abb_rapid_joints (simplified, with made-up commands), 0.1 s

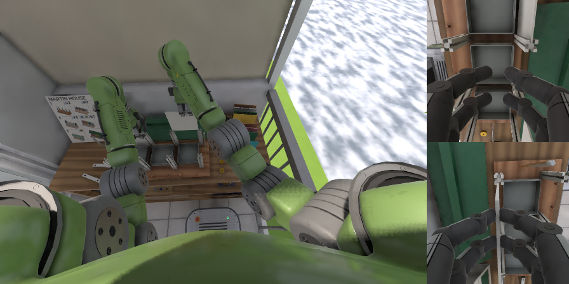R joints -32 36 51 28 113 155 -34, 562 95 326, 1 -1 -100, -100 1 -1, 0, tips 18 -7 146, 18 7 146, -18 7 146, -18 -6 146. L joints 17 -10 88 37 115 153 -83, 498 328 263, 0 0 -100, 100 -2 0, 13, tips 19 14 147, 18 -14 147, -18 -15 147, -18 15 146. Torso joints 779. Base. Camera 101 -1 829, 50 -3 -86, -5 -100 0
T_ROB_R: MoveAbsJ [-31.7,36.1,51.5,28.4,113.1,154.9,-34.4], v10, fine, tool0;
T_ROB_R: g_MoveTo 0.0;
T_ROB_R: Set_thumb [18.4,-6.6,145.6];
T_ROB_R: Set_index [18.4,6.9,146.0];
T_ROB_R: Set_middle [-18.4,7.1,146.0];
T_ROB_R: Set_ring [-18.4,-6.4,146.0];
T_ROB_L: MoveAbsJ [17.1,-10.2,88.3,36.8,115.4,153.0,-82.7], v10, fine, tool0;
T_ROB_L: g_MoveTo 12.7;
T_ROB_L: Set_thumb [18.6,14.3,146.6];
T_ROB_L: Set_index [18.4,-14.4,146.7];
T_ROB_L: Set_middle [-18.4,-14.6,146.9];
T_ROB_L: Set_ring [-18.4,14.5,146.4];
Set_torso [778.6];
Set_base [0.0,0.0,0.0];

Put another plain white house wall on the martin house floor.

T_ROB_R: MoveAbsJ [-31.7,35.5,51.2,28.9,114.0,153.9,-33.5], v30, fine, tool0;
T_ROB_R: Set_thumb [18.4,15.7,132.5];
T_ROB_R: Set_index [18.4,-26.3,123.6];
T_ROB_R: Set_middle [-18.4,-26.1,123.7];
T_ROB_R: Set_ring [-18.4,27.0,123.6];
T_ROB_L: MoveAbsJ [17.1,-10.2,88.0,37.1,115.5,152.8,-82.5], v20, fine, tool0;
T_ROB_L: g_MoveTo 12.8;
T_ROB_L: Set_index [18.4,-15.0,146.6];
T_ROB_L: Set_middle [-18.4,-14.6,147.0];
T_ROB_L: Set_ring [-18.4,14.3,145.7];
Set_torso [780.2];
Set_base [0.1,0.0,0.0];
